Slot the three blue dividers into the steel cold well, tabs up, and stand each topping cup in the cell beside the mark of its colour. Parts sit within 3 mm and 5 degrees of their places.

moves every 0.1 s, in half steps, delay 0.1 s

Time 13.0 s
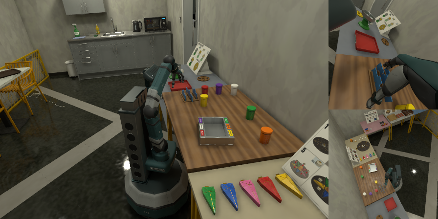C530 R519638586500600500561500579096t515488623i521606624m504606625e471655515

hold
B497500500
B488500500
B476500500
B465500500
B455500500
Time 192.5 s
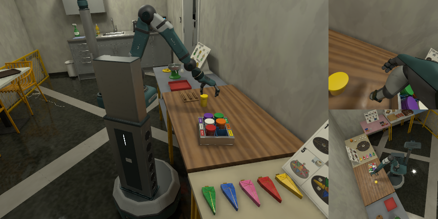C530 R566634533505598518596500472074t515502624i521591626m504591626e479516531

R494504604500474500500
R494518598500474500500
R496534587500478500500
R499544556500486500500
R502542524
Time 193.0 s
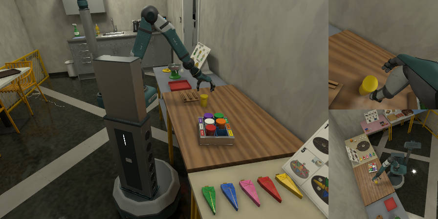C530 R565642555501599517600500493074t515502624i521591626m504591626e484518537

R502526508
hold
hold
hold
R498510500
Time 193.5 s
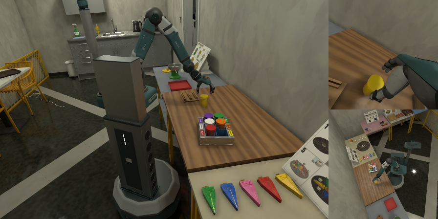C530 R565644555501598517600500493074t515502624i521591626m504591626e487519537

R499520502
R500526502
R500530502
R500526500
R500518500
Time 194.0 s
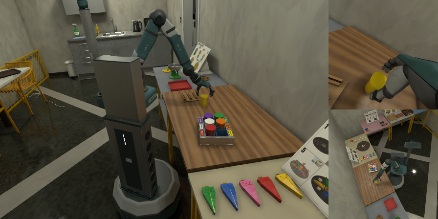C530 R565651556501598517600500493074t515502624i521591626m504591626e493522538

R500508500
hold
hold
Rt500505500i500496500m500495500
hold
Rt500505500i500496500m500495500
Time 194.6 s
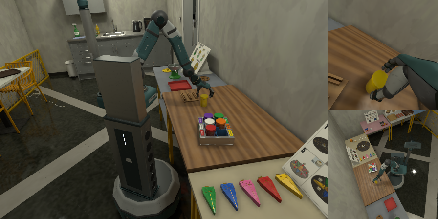C530 R565652556501598517600500493067t515506624i521588625m504588626e494523538

Rt500504500i500496500m500495500
Rt500504500i500495500m500495500
Rt500504500i500495500m500495500
Rt500504500i500495500m500494500
Rt500504500i500495500m500494500
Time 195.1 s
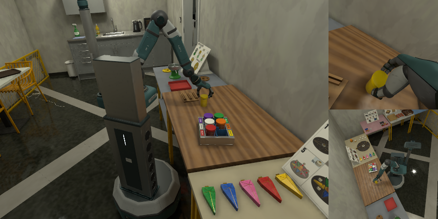C530 R565652556501598517600500493054t515511624i521581625m504580626e494523538

Rt500504500i500495500m500494500
Rt500504500i500495500m500499500
Rt500499500i500495500m500501499
Rt500505500i500497500m500497499
Rt500512499i500494499m500494499
Rt501518497i500491498m500493498
hold
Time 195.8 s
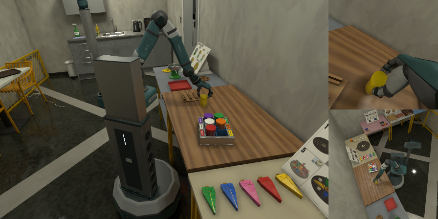C530 R565652556501598517600500493047t515514625i521576626m504576625e494523538

Rt501517497i499489498m500493498
hold
Rm501493499
hold
R500488502
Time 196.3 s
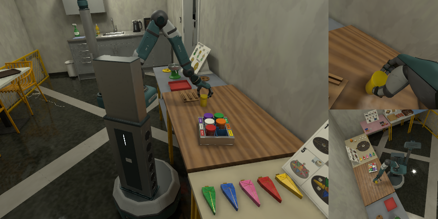C530 R565652556501598517600500493046t515515624i521576625m504576625e494523538

R500464502
R500438502500500500500
R500418502
R501410498
R500410490500502500500
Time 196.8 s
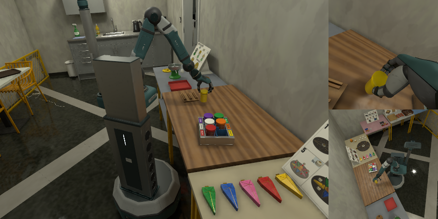C530 R565638556501598518600500493046t515515624i521576625m504576625e480516536

R499422471500508500500
R502440446500514502500
R505460425500518502500
R506482410500522500500
R504494404500522500500
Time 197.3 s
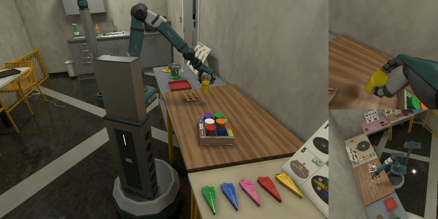C530 R565621541503598518598500479046t515515624i521576625m504576625e468513532

R504500403498522500500
R503500401498524500500
R503502399500524500500
R505502398498524500500
R505502398498522500500
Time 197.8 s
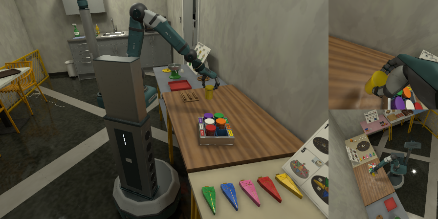C530 R567621516507598517591501459046t515515624i521576625m504576625e469513528

R505500400498522500500
R505500400498522500500
R505500400498520499500
R505502400498520499500
R505500400500520500500
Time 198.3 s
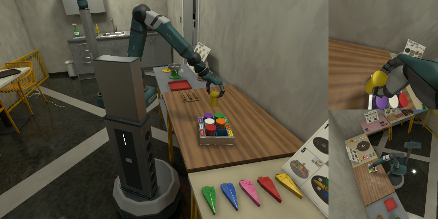C530 R569621491510598515582500442046t515515624i521576625m504576625e474515523

R503502401500520500500
R503502399498518500500
R501502399498518500500
R501502401498518500500
R504504404498516499500
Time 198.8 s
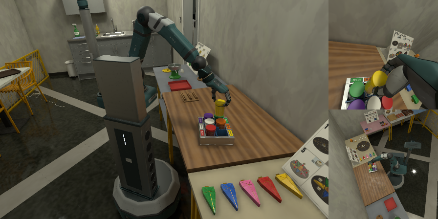C530 R570621468511598513572501430046t515515624i521576625m504576625e480518514

R502514421498512499500
R499530451500508500500
R497530478
R498514492
hold
